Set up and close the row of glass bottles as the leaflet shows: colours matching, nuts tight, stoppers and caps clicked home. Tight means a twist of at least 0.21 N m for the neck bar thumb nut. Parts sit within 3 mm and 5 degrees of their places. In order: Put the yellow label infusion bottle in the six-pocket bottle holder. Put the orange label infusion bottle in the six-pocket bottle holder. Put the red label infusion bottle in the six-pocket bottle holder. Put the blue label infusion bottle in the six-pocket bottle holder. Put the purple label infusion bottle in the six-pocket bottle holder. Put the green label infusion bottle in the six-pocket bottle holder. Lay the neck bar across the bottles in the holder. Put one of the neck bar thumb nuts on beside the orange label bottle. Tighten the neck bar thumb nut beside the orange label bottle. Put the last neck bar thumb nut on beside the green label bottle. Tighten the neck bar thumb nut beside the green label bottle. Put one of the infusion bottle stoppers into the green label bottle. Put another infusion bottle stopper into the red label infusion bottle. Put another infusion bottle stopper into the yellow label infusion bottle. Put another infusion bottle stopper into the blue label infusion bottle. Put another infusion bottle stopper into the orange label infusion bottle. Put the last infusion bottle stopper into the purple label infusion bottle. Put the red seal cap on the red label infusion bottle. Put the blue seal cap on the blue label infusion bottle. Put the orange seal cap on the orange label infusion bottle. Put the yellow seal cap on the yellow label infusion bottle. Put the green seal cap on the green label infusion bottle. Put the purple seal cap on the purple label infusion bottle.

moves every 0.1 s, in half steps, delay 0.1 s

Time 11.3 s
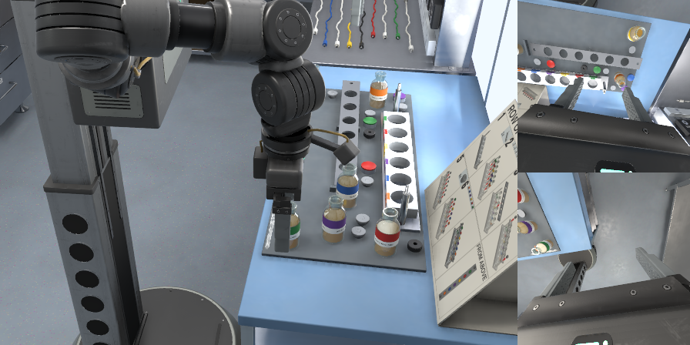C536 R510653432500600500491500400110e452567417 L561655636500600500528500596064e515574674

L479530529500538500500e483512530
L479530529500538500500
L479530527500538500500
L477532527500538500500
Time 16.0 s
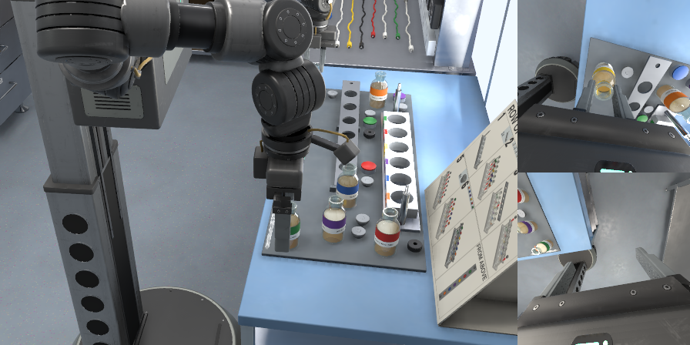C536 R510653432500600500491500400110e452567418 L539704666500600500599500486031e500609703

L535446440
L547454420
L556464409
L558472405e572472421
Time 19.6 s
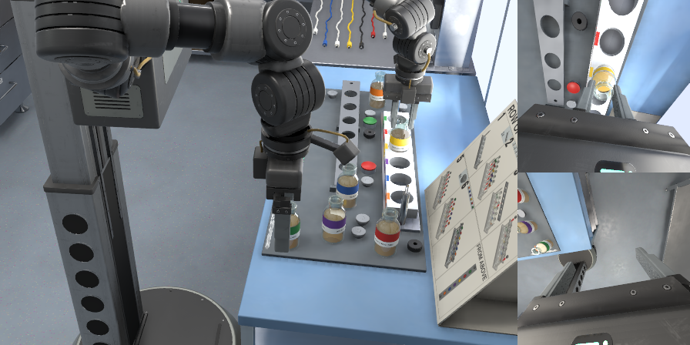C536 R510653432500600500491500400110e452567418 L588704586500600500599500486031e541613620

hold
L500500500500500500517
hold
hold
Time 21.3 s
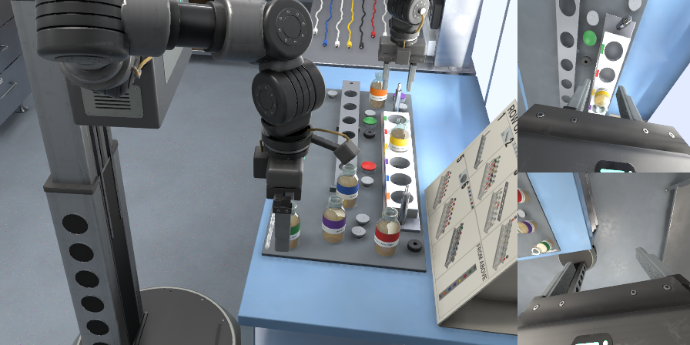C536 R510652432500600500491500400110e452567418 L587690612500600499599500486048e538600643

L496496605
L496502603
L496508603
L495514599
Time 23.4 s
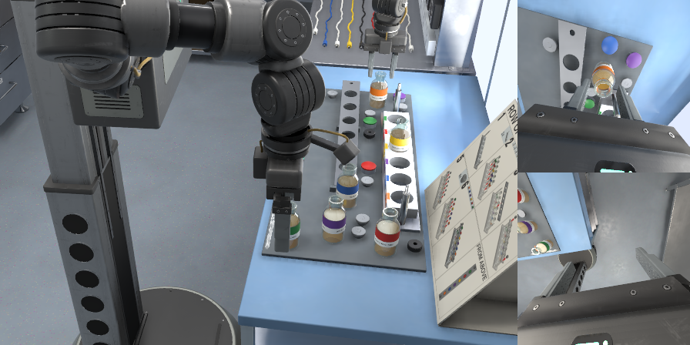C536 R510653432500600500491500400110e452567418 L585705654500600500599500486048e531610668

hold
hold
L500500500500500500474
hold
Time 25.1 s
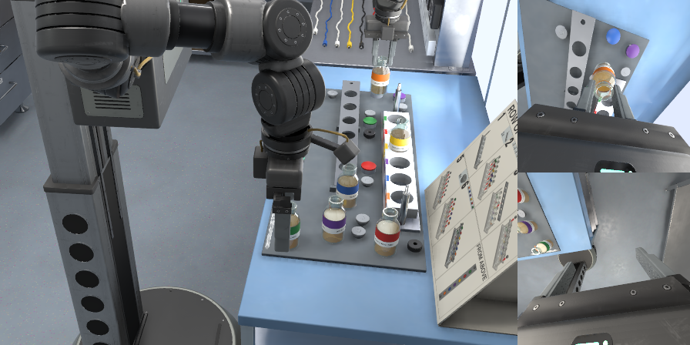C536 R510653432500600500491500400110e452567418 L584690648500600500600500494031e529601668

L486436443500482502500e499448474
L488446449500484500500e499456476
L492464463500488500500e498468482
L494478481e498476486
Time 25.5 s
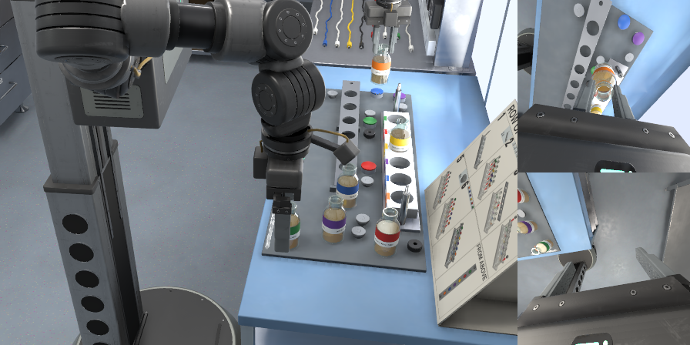C536 R510653432500600500491500400110e452567418 L581676636500600500600500507031e529591664

L497490492e499488492
L500496498500498500500
hold
hold
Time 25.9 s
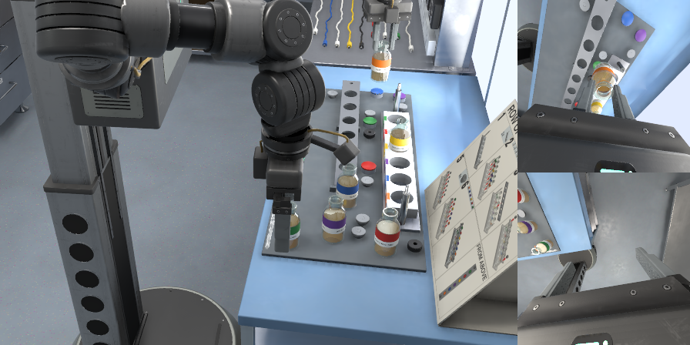C536 R510653432500600500491500400110e452567418 L580673633500600500599500510031e529588662

B500500499
B500500492
B500500479
R498500498 L500498498 B500500463
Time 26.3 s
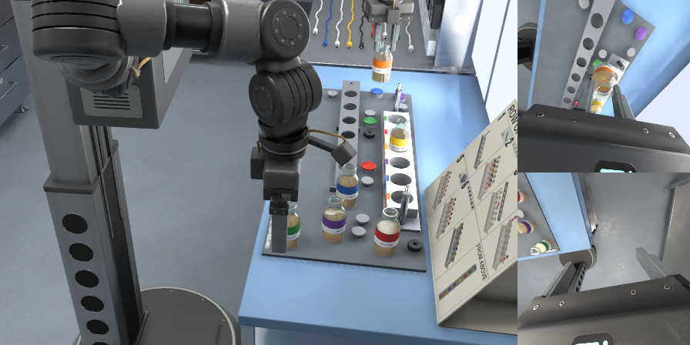C536 R508652431500600500489500401110e451567417 L582673631500600500600500509031e529588661

L499496494 B500500449
R495502492 L499496492 B500500440
B500500432
L498498498 B500500429
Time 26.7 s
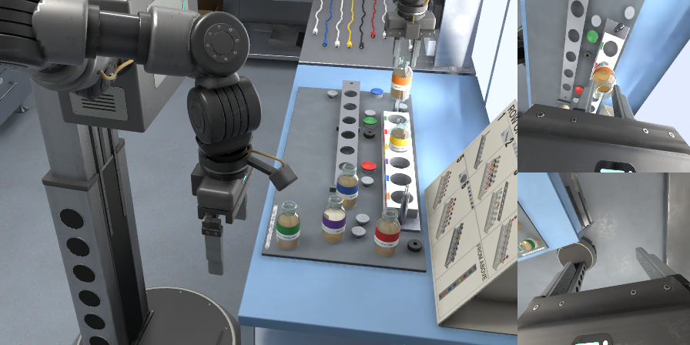C536 R486653418500600500474500404110e430567415 L591673604500600500600500493031e542588645

B500500430
B500500434
B500500441
B500500450
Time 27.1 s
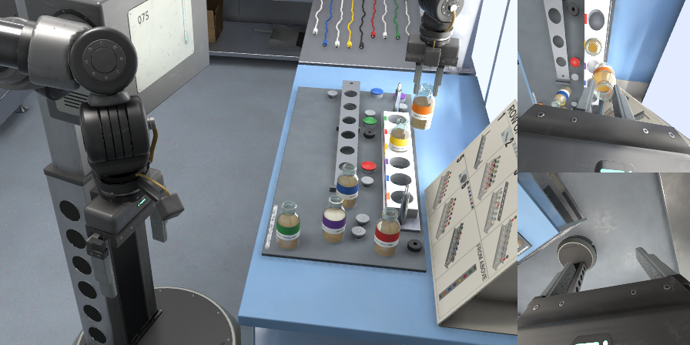C536 R458653409500600500456500410110e399567417 L595673572500600500597500475031e557588618

B500500464
L500498504 B500500479
R502498504 L503500506498500500500
R505498506 L503500508
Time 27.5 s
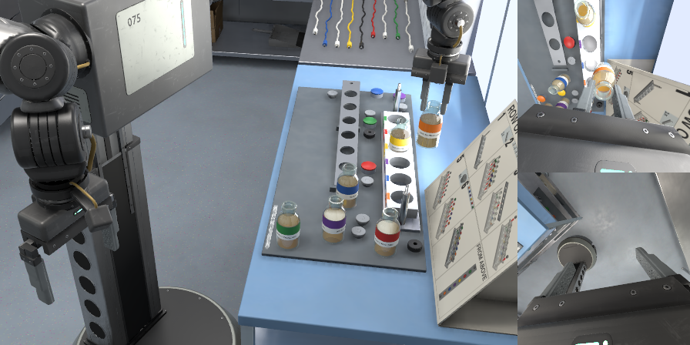C536 R440653406500600500446500416110e382567420 L595673552500600500593500463031e563588602

hold
hold
hold
hold
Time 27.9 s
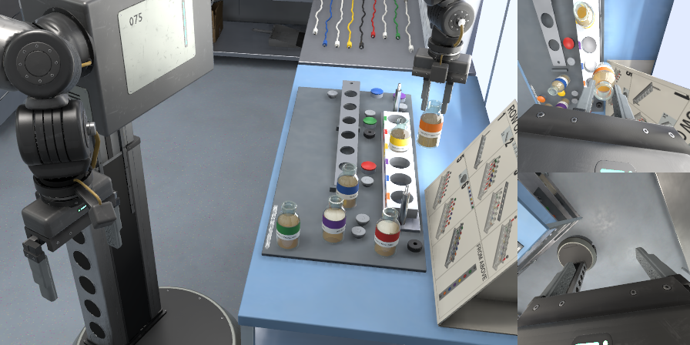C536 R441652407500600500446500416110e382567420 L595673553500600499593500464031e563588603

hold
hold
L493504493500496500500
L481512478500492500500
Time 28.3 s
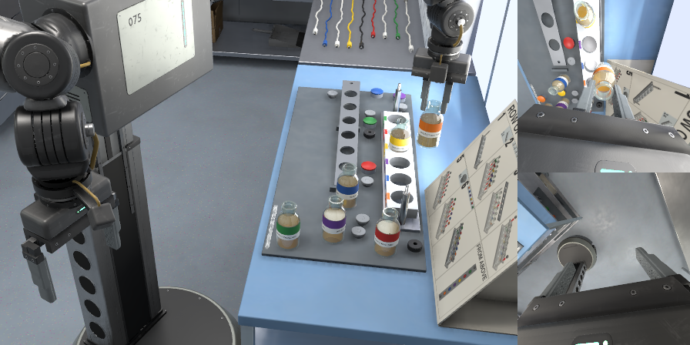C536 R441653407500600500446500416110e382567420 L595673553500600500593500464031e563588603

L465526456500486500500
L453540439500480500500
L448556431500476500500
L450566435500476500500
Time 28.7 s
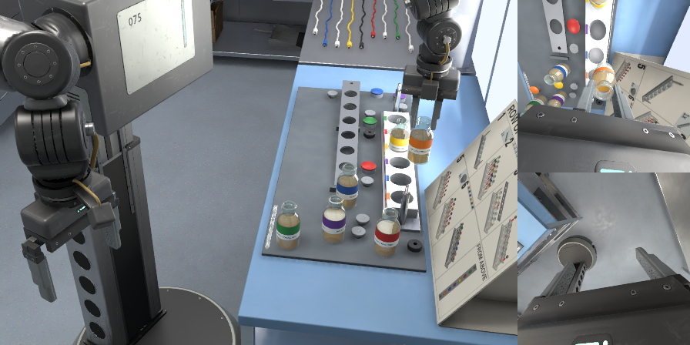C536 R441653407500600500446500416110e382567420 L587680543500600500597500475031e563592598

L463566456500484502500
L479556476500492502500
L491538491498496500500
L498520498e499506494
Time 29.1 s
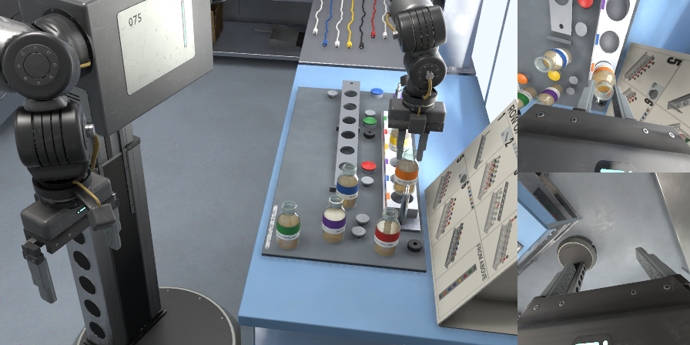C536 R441653406500600500446500416110e382567420 L581692534500600500599500485031e564602589

L500506502e500500498
L498502502e500500498
L500500500
hold
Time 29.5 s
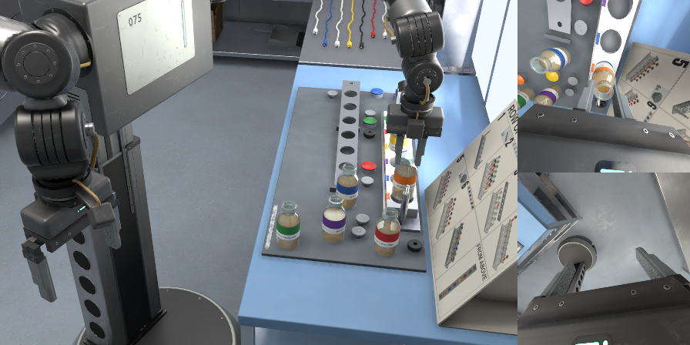C536 R441652407500600500446500416110e382567420 L581695534500600500599500486031e564603589

hold
hold
L500506500
L500514500
L500524500
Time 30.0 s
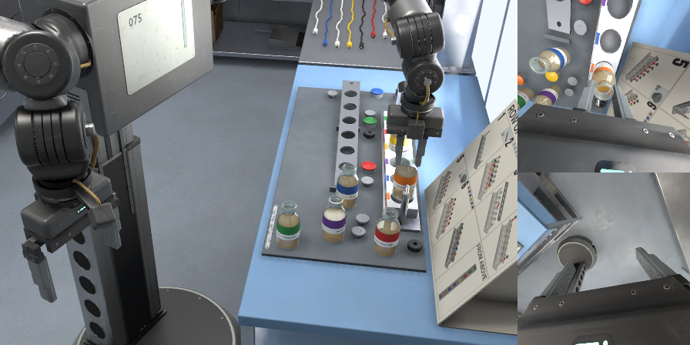C536 R441653407500600500446500416110e382567420 L581696534500600500599500486031e564603589

L500530500
L500530500
L498524500
L498514500
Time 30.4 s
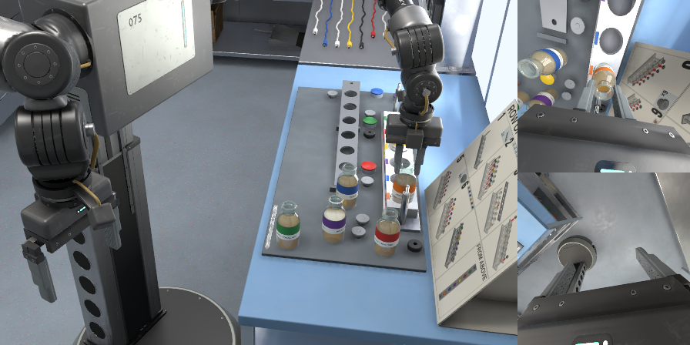C536 R441653406500600500446500416110e382567420 L581702534500600500599500486031e565607588

hold
hold
hold
L500500500500500500517
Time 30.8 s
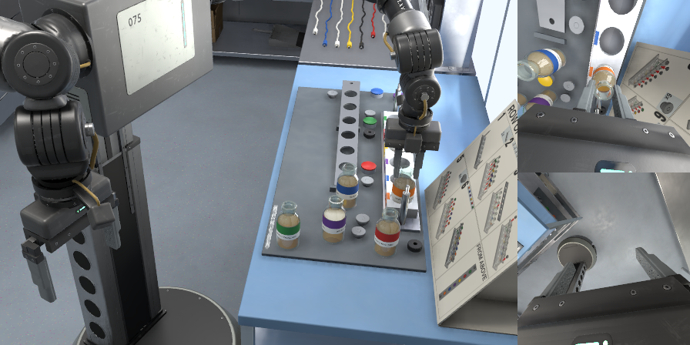C536 R441653407500600500446500416110e382567420 L581704534500600500599500486031e565609587

hold
hold
hold
L500498502
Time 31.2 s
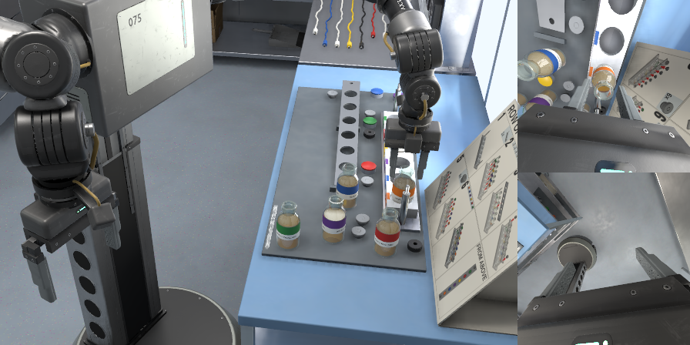C536 R441653406500600500446500416110e382567420 L581704534500600500599500486048e565609587

L500490502
L500476500
L497456492
L492444481
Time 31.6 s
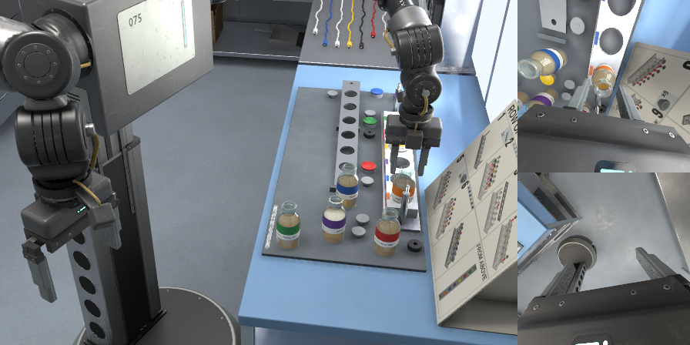C536 R441653407500600500446500416110e382567420 L581701534500600500599500486048e565607588

L479450454
L467466425
L461482406e470488411
L461494404
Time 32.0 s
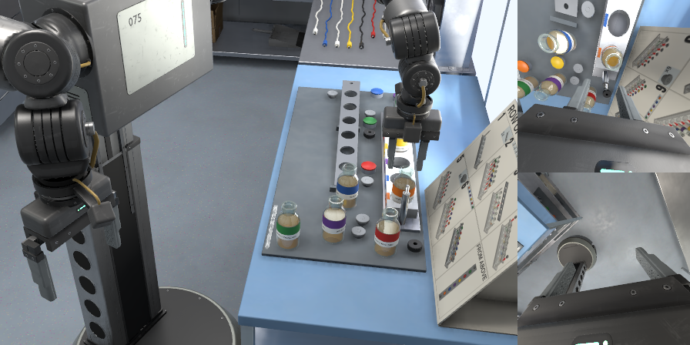C536 R441652407500600500446500416110e382567420 L576691522500600499599500486048e562602581

L461504406
L464512413
L473522437
L483528460
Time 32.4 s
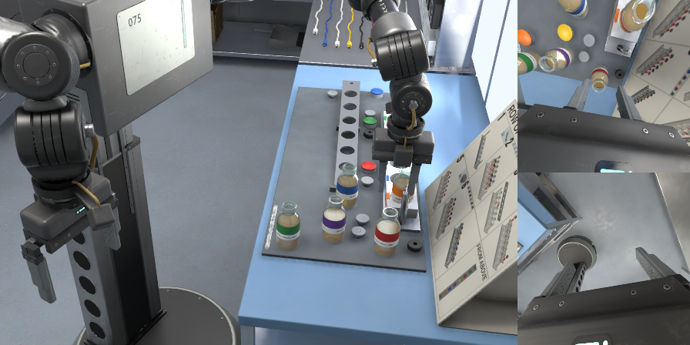C536 R441653406500600500446500416110e382567420 L568693503500600500599500486048e554603561

L494522483
L498516496
L500508502
L500504502
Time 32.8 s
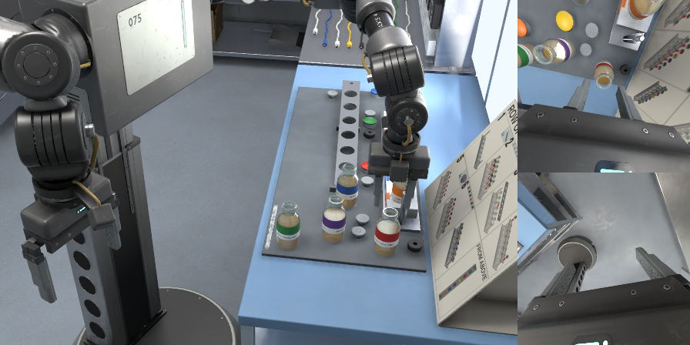C536 R441653406500600500446500416110e382567420 L566697499500600500599500486048e551607555

L500502500
hold
hold
hold
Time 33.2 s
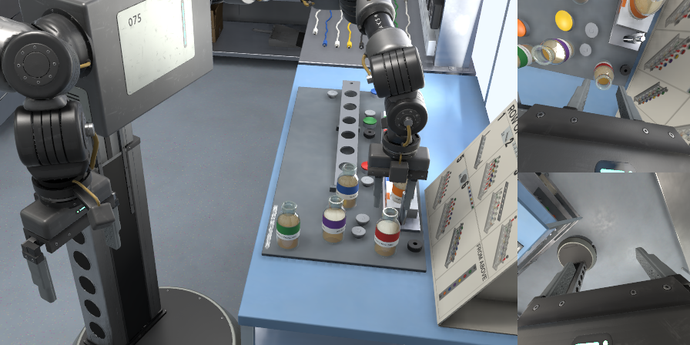C536 R441653406500600500446500416110e382567420 L566698499500600500599500486048e551608556

L500514500
L500530500
L500540500
L500536500
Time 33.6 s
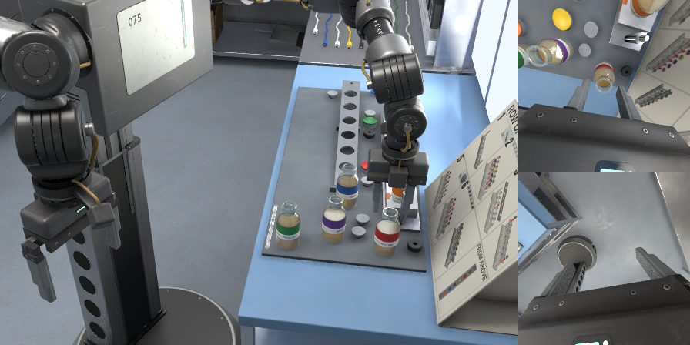C536 R441653407500600500446500416110e382567420 L566702499500600500599500486048e551610555

L500522500
hold
hold
hold
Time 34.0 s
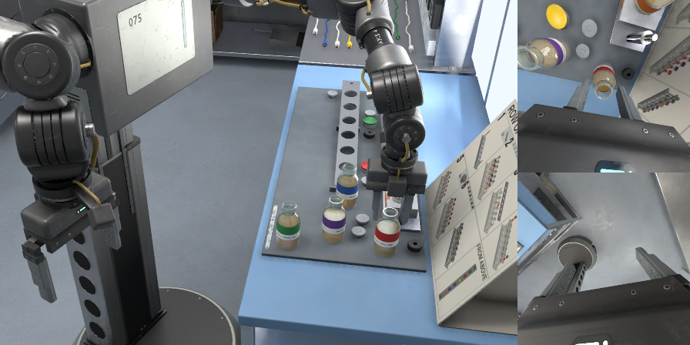C536 R441653406500600500446500416110e382567420 L566706499500600500599500486048e551614554

hold
L500500500500500500474
hold
hold
hold
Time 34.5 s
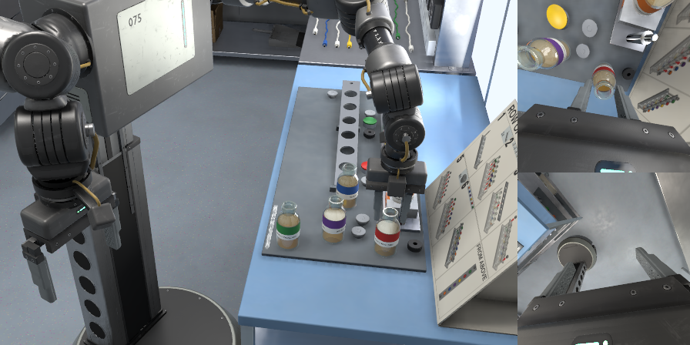C536 R441653406500600500446500416110e382567420 L566706499500600500599500486034e551614554

L500498500
L500486500
L500470500
L500440500
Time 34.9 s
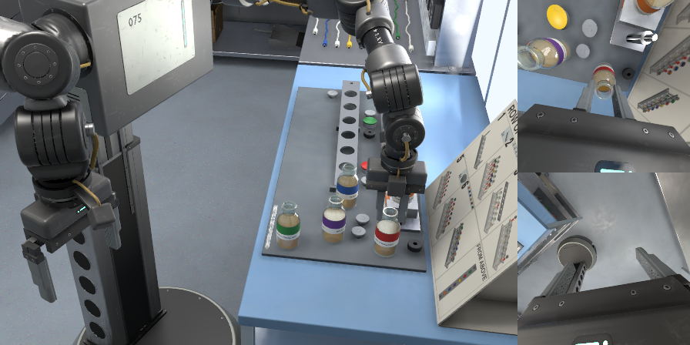C536 R441653406500600500446500416110e382567420 L566705499500600500599500486031e551613555

L500414504e499436510
L504400516e502424522
L508398533e506418538
L513410559e515422561
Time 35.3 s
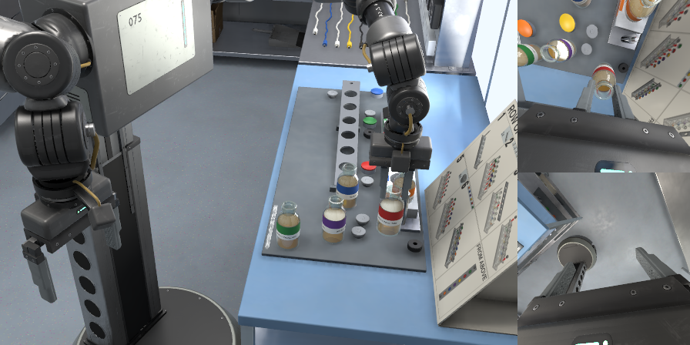C536 R441653406500600500446500416110e382567420 L567689500500600500599500486031e551601557

L519424580e519426580
L523440596e520434592
L522454604e519448596
L522466608
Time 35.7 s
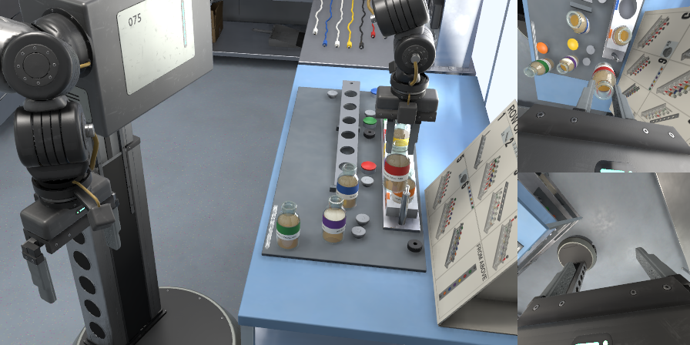C536 R441653406500600500446500416110e382567420 L570673516500600499599500486031e555586574

L524472608
L526478610
L527482612
L525488614e502490602
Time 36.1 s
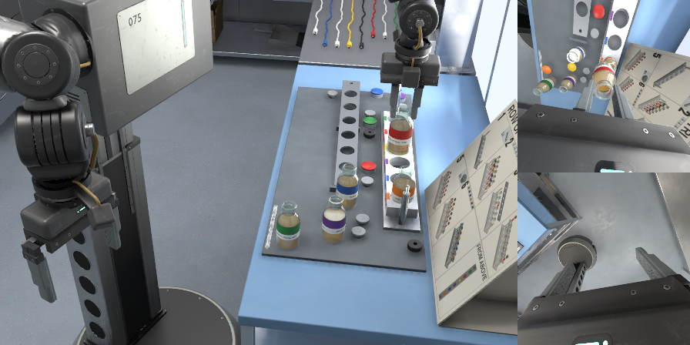C536 R441653406500600500446500416110e382567420 L576666538500600499599500486031e559580596

L525492612
L524498610
L525502612
L525508612
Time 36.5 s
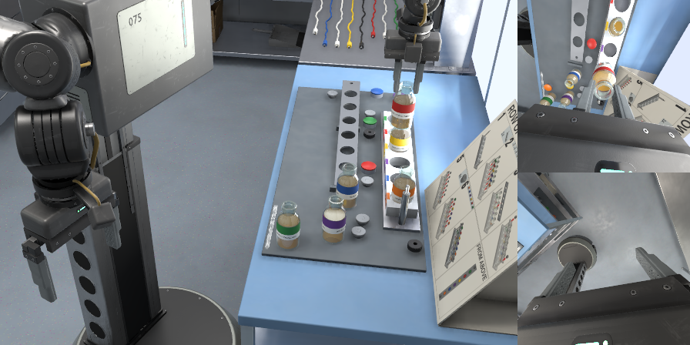C536 R441653407500600500446500416110e382567420 L581665562500600499599500486031e559580618

L524514610e485514584
L526520608e483516578
L524528606
L521544598
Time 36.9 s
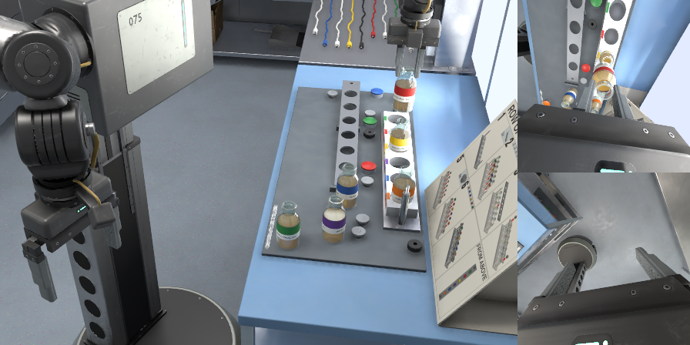C536 R441652407500600500446500416110e382567420 L587668586500600499599500486031e556583637

L520562584
L512582555
L505590524
L500578504e514546496
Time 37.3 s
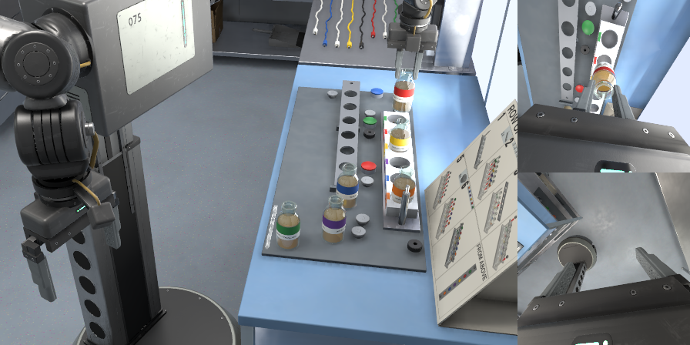C536 R441652407500600500446500416110e382567420 L590681603500600499599500486031e554593649

L500554498e510542499
L498534498e506528499
L498518500e504514498
L498506500500500500500
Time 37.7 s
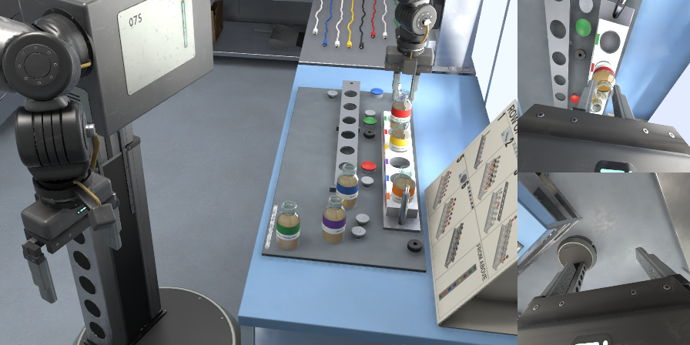C536 R441653406500600500446500416110e382567420 L591694604500600500599500486031e557601648

L500502500
hold
hold
hold
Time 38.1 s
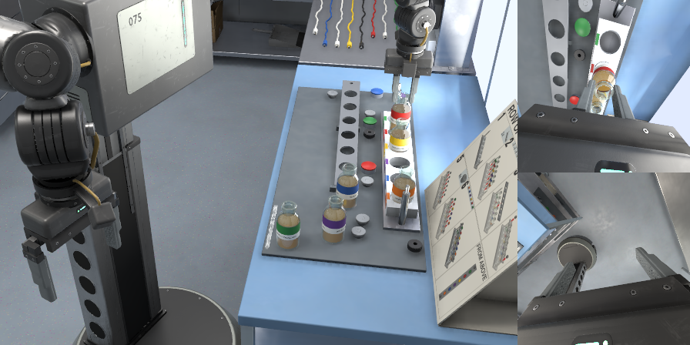C536 R441653407500600500446500416110e382567420 L591696604500600500599500486031e557602648

hold
L498506498
L498516496
L498524496e504522500
